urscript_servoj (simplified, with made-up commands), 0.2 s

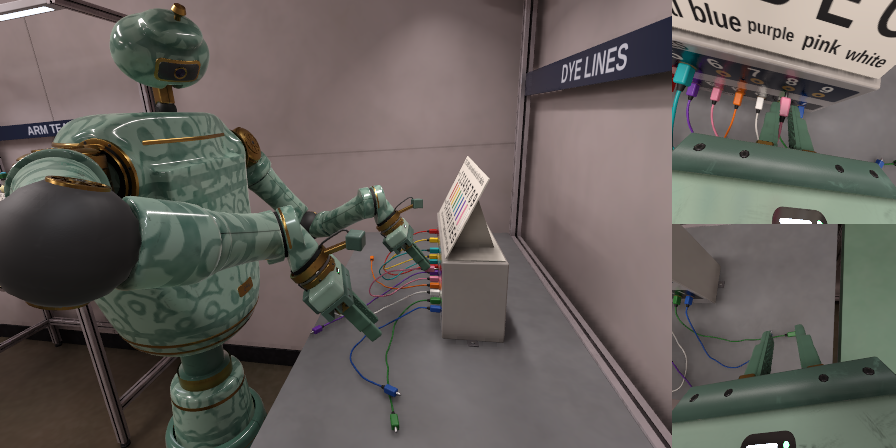R joints 93 46 -111 131 59 -78 108, 443 -137 206, 59 17 -79, 26 -97 -1, 30. L joints 26 28 -26 112 48 -102 64, 526 231 159, 61 0 -79, 0 -100 -1, 13. Torso joints 436. Base. Camera 531 -637 528, -25 93 -28, 97 23 -8
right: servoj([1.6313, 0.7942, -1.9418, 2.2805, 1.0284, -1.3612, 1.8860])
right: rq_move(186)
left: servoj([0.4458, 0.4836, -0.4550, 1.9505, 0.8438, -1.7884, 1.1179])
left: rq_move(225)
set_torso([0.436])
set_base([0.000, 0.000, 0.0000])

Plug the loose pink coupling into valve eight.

left: servoj([0.4596, 0.4777, -0.4585, 1.9285, 0.8402, -1.7775, 1.1082])
left: rq_move(255)
